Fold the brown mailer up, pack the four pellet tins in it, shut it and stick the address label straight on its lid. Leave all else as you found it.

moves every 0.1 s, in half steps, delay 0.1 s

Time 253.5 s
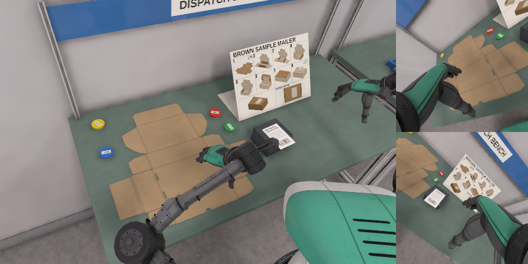C548 R635664431500600500444500583096t515488623i521606624m504606625r487607622l472604602e678686379 L529690382500600500556500417096t515512623i521394624m504394625r487393622l472396602e478679319

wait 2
R500502500e499500497 L500502500e500496496
Re497500497 Le499492491
Re496500494 Le501488487
Re497498492 Le500486485
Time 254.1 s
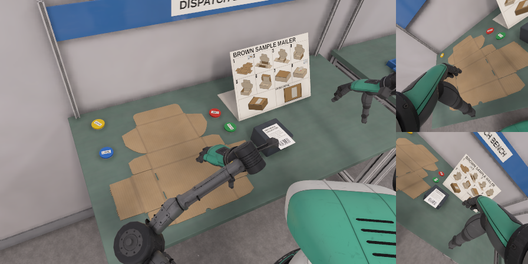C548 R635664431500600500444500583096t515488623i521606624m504606625r487607622l472604602e678686378 L529690382500600500556500417096t515512623i521394624m504394625r487393622l472396602e478677318

Re496496490 Le500480483
Re494496487 Le499476480
Re495496485 Le500474478
Re494494483 Le502476479
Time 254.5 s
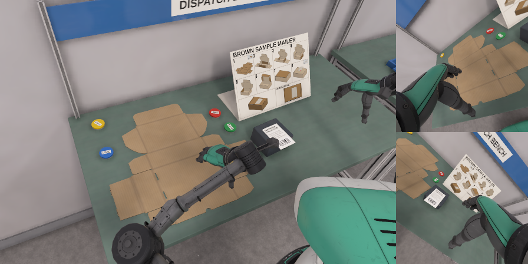C548 R635664431500600500444500583096t515488623i521606624m504606625r487607622l472604602e677685375 L529690382500600500556500417096t515512623i521394624m504394625r487393622l472396602e479672314

Re495494481 Le502474479
Re495492481 Le502472479
Re496492479 Le501472481
Re496490479 Le503474482
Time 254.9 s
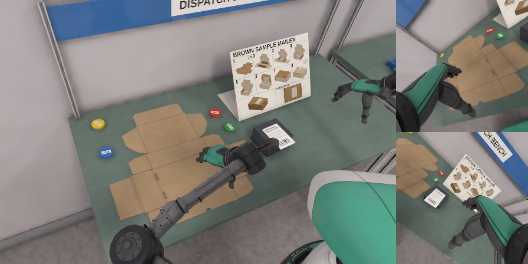C548 R636664431500600500444500583096t515488623i521606624m504606625r487607622l472604602e676684371 L529690382500600500556500417096t515512623i521394624m504394625r487393622l472396602e479667310

Re495490481 Le502474484
R500498500e496490483 L500498500e503478486
Re497492486 Le502482490
Re498492488 Le501486492
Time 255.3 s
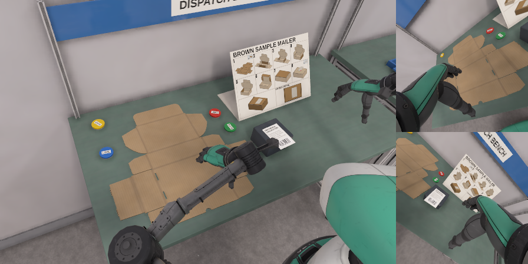C548 R636664431500600500444500583096t515488623i521606624m504606625r487607622l472604602e675682368 L529690382500600500556500417096t515512623i521394624m504394625r487393622l472396602e479662307

hold
hold
hold
hold
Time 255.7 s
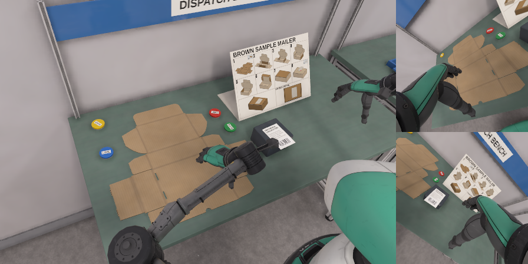C548 R635664431500600500444500583096t515488623i521606624m504606625r487607622l472604602e675681367 L529691382500600500556500417096t515512623i521394624m504394625r487393622l472396602e480661307

hold
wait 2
Ri498500500m500488501r500494501l500499500
Ri496500500m500457488r500467498l502482507
Ri495500500m502441464r502438474l505451500
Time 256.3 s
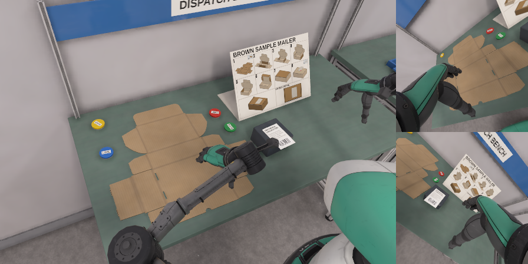C548 R635664431500600500444500583095t515488623i519606624m504591625r487597623l472600604e675681367 L529690382500600500556500417096t515512623i521394624m504394625r487393622l472396602e480661307

Ri496500500m502454454r502443453l507437475
Rm502478464r503467451l505454453
Rr502492470l503481460
Rm500498493r500499490l500499479
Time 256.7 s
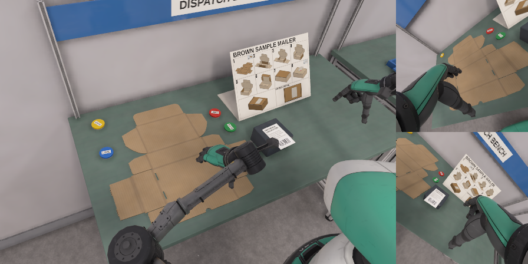C548 R635664431500600500444500583071t515488623i515605624m506544579r490540572l478538567e675681367 L529690382500600500556500417096t515512623i521394624m504394625r487393622l472396602e480661307

Rm500500495l501500496
R487506495500498500500t500502501i500498501r500501496l501501496e505500493 L495502502500504500500t500498500i500501500m500501500r500501500l500501500
R461524489502496501500l500501497e515500480 L486512507500514500500t500493502i500503501m500502500
R439540484502494501500t500504501i500496501l500501498e517504474 L478522511500522500500t500497501m500503500r500503500l500501501
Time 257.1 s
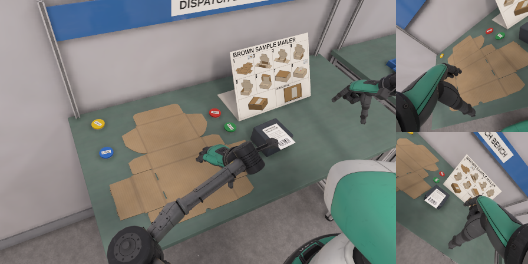C548 R632666430500600500443500582070t515489623i515604624m506544574r490540567l479539560e676681365 L528691383500600500552500415096t515510624i521396625m504395625r487394622l472397603e479661305

R433546480501492503500t500506502i500491503r500500498l500500499 L476526512500526500500t500500501m500502500
R431546479501492503500t500503501i500499500r500500499 L475524514500526500500t500501500i500502501m500503500r500503500l500502501
R432546481501492503500t500505501i500498500 L475524514500524500500m500502500l500502501
R432546481502492501500t500513503i500490502m500500497r500500498l500500498 L475524514503524499500t500499500m500501500r500503500
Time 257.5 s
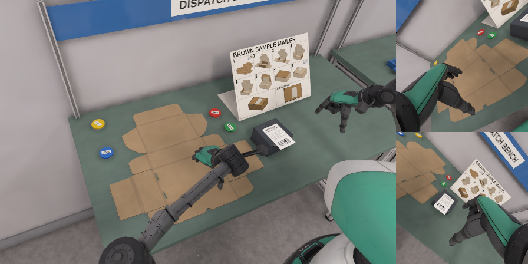C548 R618676426499600501439499579062t515494625i516599626m506544574r490540566l479539559e676684362 L523697386500600499536500407096t515509624i521398626m504398625r488397622l472399604e476662300

R433544480501492503500t500502500i500498500m501500500r500500501l500500501 L475524514503526499500t500493502i500502501r500502500l500501501
R434544478503492503500t500500499i500498499m500500501r500500501l500500501 L475522514500526500500t500498500i500498499m500502500l500498499
R433544480503492503500t500496498i500505498 L475524514500524500500t500498500i500501499m500503500r500502500l500501500
R433546480501492503500t500503498i500499498 L477524514500524500500t500500499i500502500m500501500r500503500l500504502
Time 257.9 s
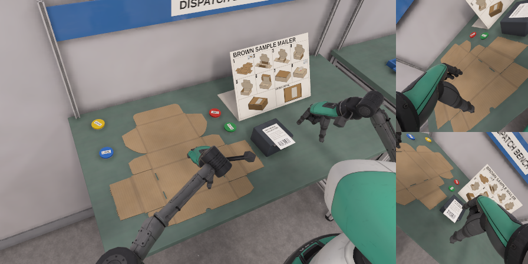C548 R604685422498600503434497575055t515498626i516594626m506544574r490540566l478539560e674687361 L518702389500600500518500402091t515505625i521399626m504399625r488399622l472399604e473664295

R432544481501492503500t500504500i500497500m500500499r500500499l501500499 L477524514501524498500t500492501i500504501m500503500
R432544481504492501500t500499500i499500500m501500500r500499500l501500500 L477524514501526498500t500499500i500502500m500502500l500501501
R433542480504492501500t500502500i500497499r500499500 L475524514502526501500t500497501r500502500
R433542473503494503500i500498499r500500501 L475524514502524501500t500490501i500505501m500503501r500503500l500501500
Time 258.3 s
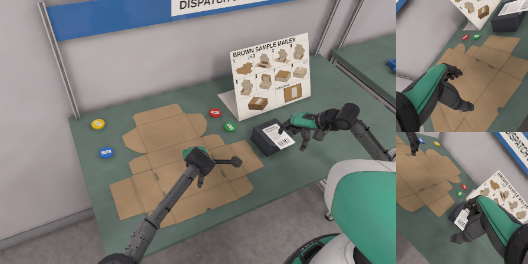C548 R590695418497600504430495571053t515499625i515593626m507544574r490540566l479539559e672689362 L513707392500600500500500400085t515502625i521403626m504402625r488402622l472403606e473665293

R437540464504500506500t500502499i500497499m499500500r500501500 L475524514500524500500t500499499i500502499m500504500
R440538456504504506500t500502499i500495493m499500500 L477524514501526498500t500500499i500503500m500505500r500503500
R441536453505506504500t500504495 L478524513501526498500l500501501
R444536452507506505500t500506493i500496492 L478524513502524501500t500498500i500501500m500501500r500503500l500502501
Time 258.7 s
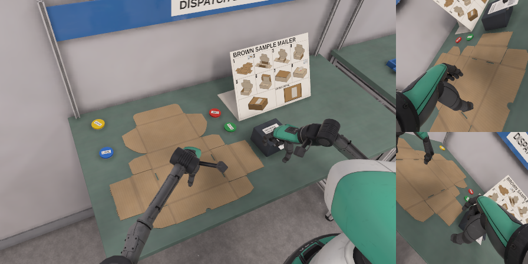C548 R577703410495600506431492572045t516504623i515585620m506544574r490540566l479539560e667694361 L508712395500600500481500402078t515499625i521406626m504407625r488406621l472404607e473666292

R442536451506506507500t500505493i500498495 L477524514502524501500t500489501i500505501m500502500
R442538451506506507500t500504493i500497494 L477524514500526500500t500497500i500503500m500503500r500503500
R441538453507506505500t500505498i500496500 L475524514500526500500t500495500l500501501e506500513
R441538455505506504500t500511498i501490499m500500497r500500497l500500498 L477524514500524500500t500504499i500497499l500502501
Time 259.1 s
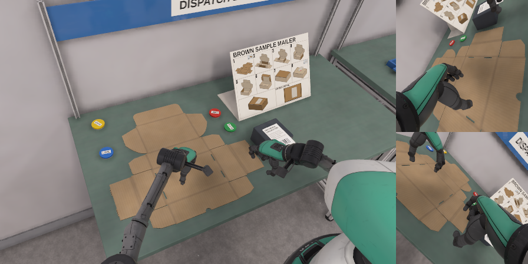C548 R564711401491599512435485575037t516510615i515582614m506544574r490540566l479539560e661700357 L504718398500600500464500407069t515494625i521410626m504409625r488409621l472407608e474667294

R441538455505506504500t500503494i500498496m501500500r500499500l499500500 L477524514500524500500i500498500r500502500
R441538453506506507500t500503499i500497498m500500499r500500499l500500499 L477524514500526500500t500494500i500504500m500503500r500503500l500503501
R441538453506506507500t499495498i499505498m500500502r500500501l500500501 L475524514502526501500t500499500i500501500m500502500r500502500
R441538453505506504500t500501495i500499496 L475524514502524501500t500497500i500503500m500504500r500503500l500502500
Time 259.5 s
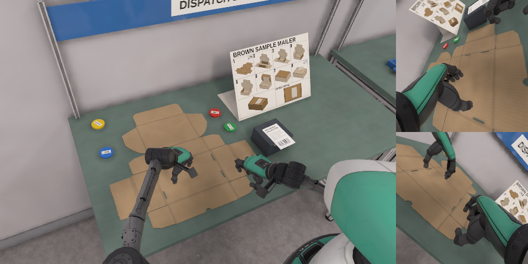C548 R552719391488598516439480577031t515515613i515578612m506544573r490540565l479539559e651707352 L499723401500600500448500415065t515491625i521411626m504411625r488411621l473411609e477668299

R441534453505506504500m500500501r500500501 L475524514500524500500i500499500m500501500
R441534453507506505500t501503495 L477522514500526500500t500490500i500505500m500502500r500504500l500501500
R441536453506504507500t501503498i501497499 L477524514500526500500t500499500i500500499m500502500r500502500l499497499
R453530462505504504500t500504499i500497499m500500499r500500499e468512478 L480520511500520500500i500503500m500503500r500502500l499498499
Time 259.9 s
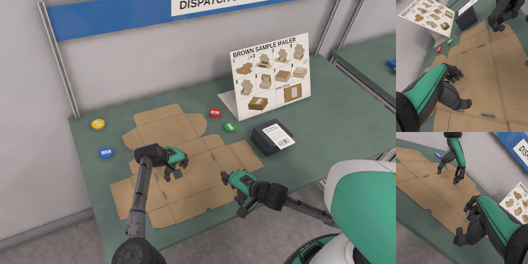C548 R539726382486597520443475578027t516517607i516576608m506544574r490540566l479539559e641712345 L494728404501600500433500426059t515487625i521413626m504414625r488415621l473416611e483670306

R476516480t500501500i500498500m500499500r499500500 L489510506499512502500i500502500
Rt500502500i500498500m500500499 L497500503501504503500l499497499
R501500498t501500500i500500501m500500501r500500501 Li500502500
hold
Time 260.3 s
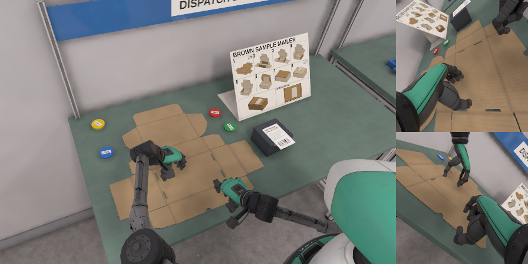C548 R536728380486597521444474579023t516520607i516573608m506543574r490540566l478539560e639713344 L492729405500600500429500429061t515491625i521415625m504416625r488415621l473417611e485669309

R500504500498500499500i500501500 L501502498
R499514502494500498500 L500506500
R499522504491500494500 L500510500
R500524506490500492500 L500510500
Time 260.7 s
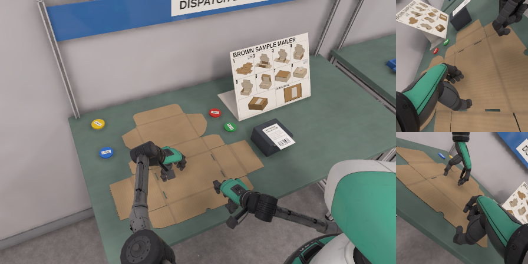C548 R536731380487598518444478580024t517519606i516574608m506544575r490540566l478539560e638713344 L492730405500600500429500429061t515491625i521415625m504416625r488415621l473417611e485670309

R500526506488500491500t499500500 L500510500
R498524506488500493500 L500508500
R499520504491500494500 L500508500
hold
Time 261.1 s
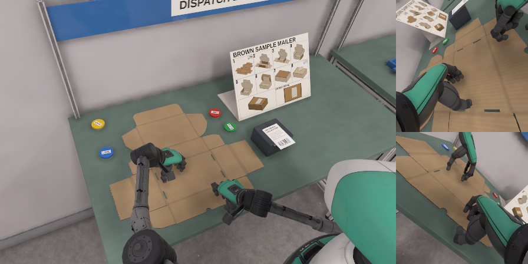C548 R536736381492599511443487581024t516519606i516574608m506544575r490540566l478539560e636713345 L492732405500600500430500429061t515491625i521415625m504416625r488415621l473417611e486671309

hold
hold
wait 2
L500502500
L500504500
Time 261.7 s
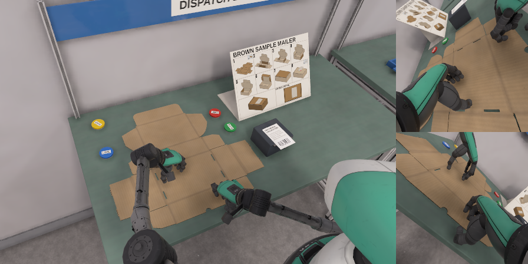C548 R536736381493599510443487581024t516519606i516574608m506544575r490540566l478539560e636713345 L492733405500600500430500429061t515491625i521415625m504416625r488415621l473417611e486671309

L500506500
L500506500
L500506500
L500506500
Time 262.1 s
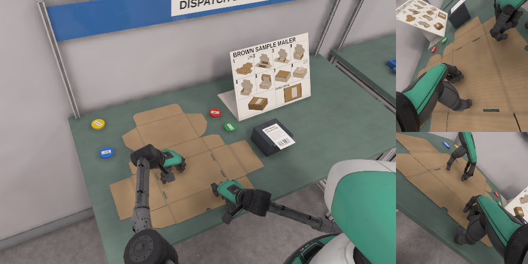C548 R536736381493599510443487581024t516519606i516574608m506544575r490540566l478539560e636713345 L492734405500600500429500429060t515491625i521415625m504416625r488415621l473417611e487671309

L501506498
L500500500
Lm500499500
L500500500
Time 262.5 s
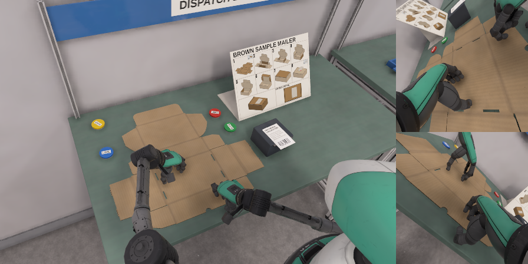C548 R536736381493599510443487581024t516519606i516574608m506544575r490540566l478539560e636713345 L492734405500600500429500429060t515491625i521415625m504416625r488415621l473417611e487671310

hold
Lm499499500
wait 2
L500504500i500501500
L500506500
L501510498
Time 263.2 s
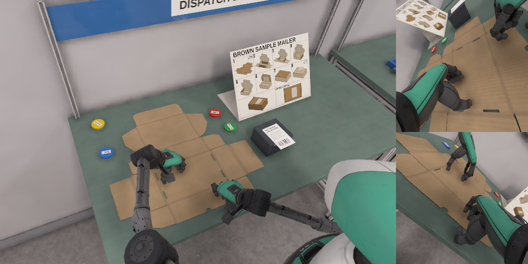C548 R536736380493599511443487581024t516519606i516574608m506544575r490540566l478539560e636713345 L492734405500600500430500429061t515491625i521416625m503416625r488415621l473416611e487671310

Lt500499500
L499512497m501499501
hold
Li501500500
L499514497t500498500
L501514498498500499500
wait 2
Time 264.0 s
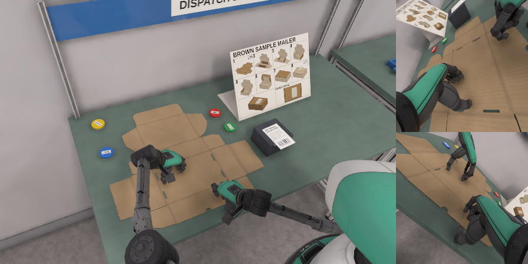C548 R536736380493599511443487581024t516519606i516574608m506544575r490540566l478539560e636713345 L492734405500600501430500429061t515492624i522416625m504416625r488415621l473416611e487672310

L499514497t500497500
R499504502 Li499500500
R499506502
R499508502
R499506502 Lt500497500
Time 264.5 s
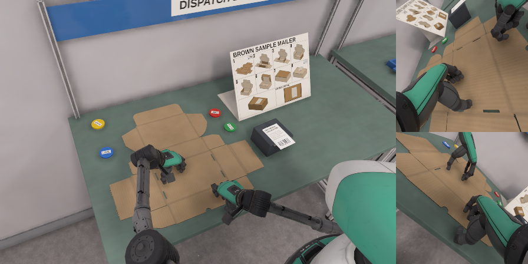C548 R536737380493599511443487581024t516519606i516574608m506544575r490540566l478539560e636713345 L492734405500600501430501429061t515492624i521416625m504416625r488415621l473416611e487672310

R499506502 Lt500496500
R499506502
R499506502
R499508502
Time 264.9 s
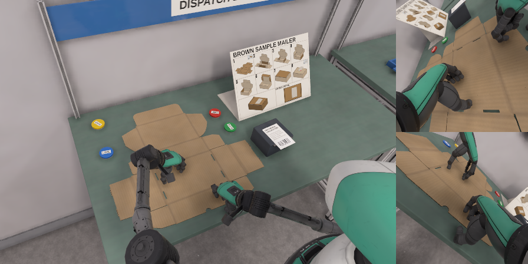C548 R536738380493599511443487581024t516519606i516574608m506544575r490540566l478539560e637713344 L492734405500600501430501429061t515492624i521416625m504415625r488415621l473416611e487672310

R499508502 Lt499496500
R499500502
R499500502t501500501
hold
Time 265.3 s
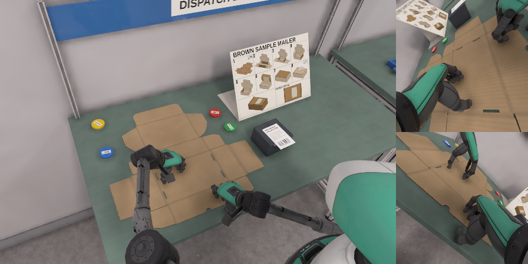C548 R536739380493599511443487581024t516520606i516574608m506544575r490540566l478539560e637713344 L492734405500600501430501429061t515491624i521416625m504415625r488415621l473416611e487672310

Lt499495500i501500500m500500501
hold
Rt500499500
hold
R499502504
R498502506 Li499500500
R495502507
R494502509
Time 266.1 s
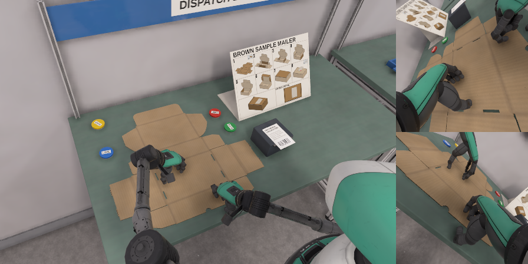C548 R536739381493599511443487581025t516519606i516574608m506544575r490540566l478539560e636713345 L492734405500600501430501429061t515491624i521416625m504415625r488415621l473416611e487672310

R496504509t501500500 Lt500495500
R496504509
R496502509 Lt500494500
R496502509
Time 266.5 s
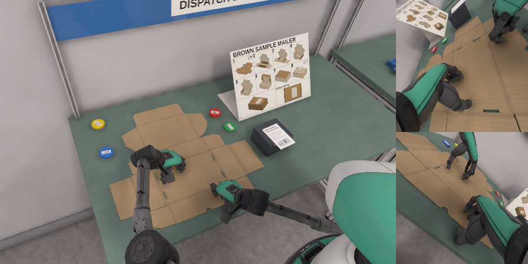C548 R535739382493599510443487581025t517519606i516574608m506544575r490540566l478539560e635713345 L492734405500600501430501429061t515491624i521416625m504415625r488415621l473416611e487672310

R496502509
R494504509
R494504509
R496502509 Lm501501501
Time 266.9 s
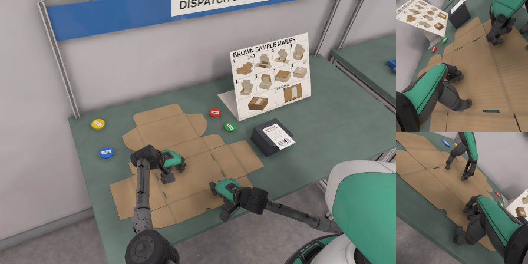C548 R535739384493599510443487581025t517519606i516574608m506544575r490540566l478539560e635713346 L492734405500600501430501429060t515490624i521416625m504415625r488415621l473416611e487672310

Rt500501500
hold
R499502504500500500500 Lt500496500
hold
Rt500502499
L501514498
Lt500497500
Rt499503499
R497496503 Lm500501500
R498492506t500503499
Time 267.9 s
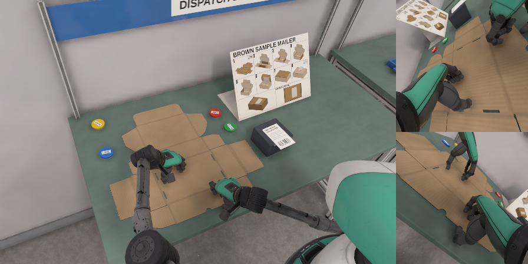C548 R535739384493599510443488581025t517519606i516574608m506544575r490540566l478539560e635713346 L492734405500600501430501429059t515490624i521416625m504416626r488415621l473416611e487672310

R498488506
R498486506
R496484505 Lt500498500
R496484505t499501500
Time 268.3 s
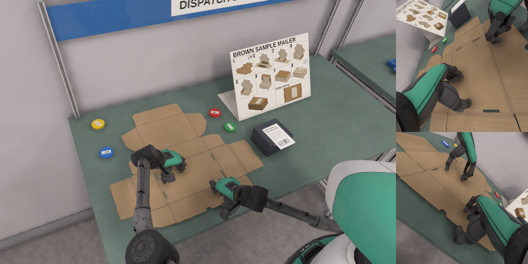C548 R535736384493599510443487581023t518521606i516574608m506544575r490540566l478539560e634713347 L492734405500600501430500429059t515490624i521416625m504416625r488415621l473416611e487672310

R497488503t499499501 Li501500500
R499488504t499498501
R498486506 Lm501500500
R496486505 Lt501499500m501500500
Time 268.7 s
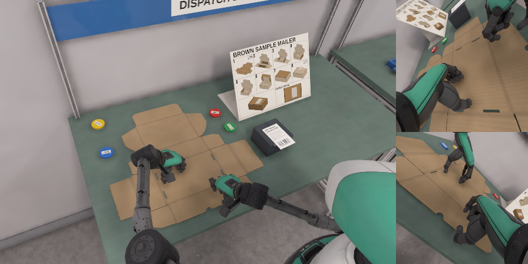C548 R534734385493599510443488581024t517520606i516574608m506544575r490540566l478539560e633713347 L492734405500600501430500429059t515490624i521416625m504416625r488415621l473416611e487672310

R497492503 Lm501499501
hold
Lt501499501m500499501
hold
Rt500499500i500502500
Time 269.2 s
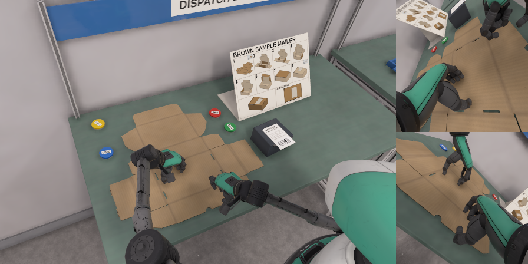C548 R534732385493599510443487581024t517519607i516574608m506544575r490540566l478539560e632712348 L492734405500600501430500429059t515490624i522416625m504416625r488415621l473416611e487671310

R500502500500502500500t500498500 Lt501500500
R501502498500504500500
R501502496500506500500t499497501i499503500
R501502496500506500500t499498500i499501500 Lt501500500
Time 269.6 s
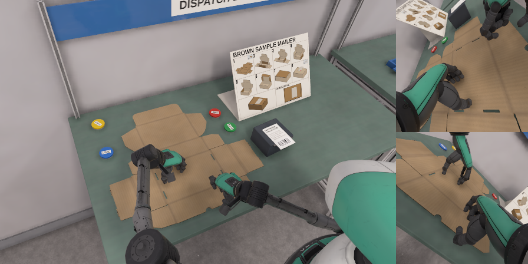C548 R534732385493599511444487582027t517518607i516576608m506544575r490540566l478539560e632713347 L492734405500600500430500429059t515490625i522416625m504416625r488415621l473416611e487671310

R501504496500506500500t499496503i499504503 Lm500498501
R501504496500506500500t500499500i500501500
R501504496498506499500t499496504i499504505 Lt501501500m499498501
R501504496498506499500
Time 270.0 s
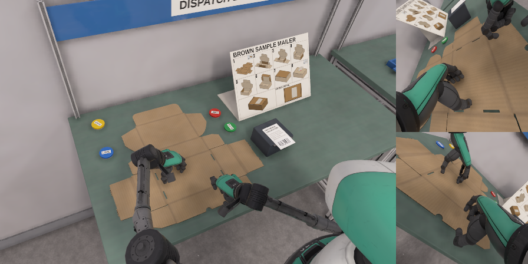C548 R535733384493599511448487584031t516515608i516579609m506544575r490540566l478539560e632713345 L492734405500600501430500429059t515490624i522416625m504416625r488415621l473415610e487671310

Lm499497501
Rt500499502
Lm500497501
hold
Lm500496501
hold
Lt502501500
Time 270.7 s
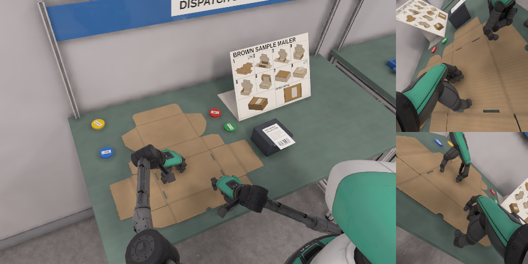C548 R535733383494599510450488586036t515512612i515582613m506544575r490540566l478539560e631713345 L492734405500600501430500429059t515490624i522416625m504416625r488415621l473415610e487672310

R497500503
Lt502502500
Lm500496501
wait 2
R500502500 Lm500495501
R499504502
